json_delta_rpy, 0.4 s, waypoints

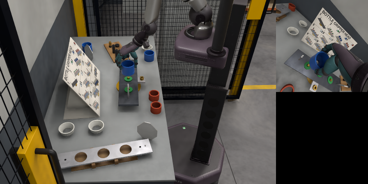R 370 221 223, 0 0 -100, 89 47 0, 63, tips 15 5 125, 24 82 125, 6 83 125, -10 43 56, -22 42 51. Base. Camera -118 1324 1033, 28 -72 -63, -93 -36 0

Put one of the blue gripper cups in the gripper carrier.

{"arm": {"position": {"x": -1.2, "y": -3.5, "z": -73.0}, "rotation": {"roll": -0.1, "pitch": 0.0, "yaw": -0.6}, "grip": 0.50, "thumb": {"thumb_x": 0.5, "thumb_y": 17.4, "thumb_z": -0.4}, "index": {"index_x": -1.0, "index_y": -9.4, "index_z": -0.9}, "middle": {"middle_x": 0.0, "middle_y": -8.6, "middle_z": -2.0}, "ring": {"ring_x": -0.1, "ring_y": 0.2, "ring_z": -0.1}, "little": {"little_x": 1.2, "little_y": -1.7, "little_z": 1.3}}}
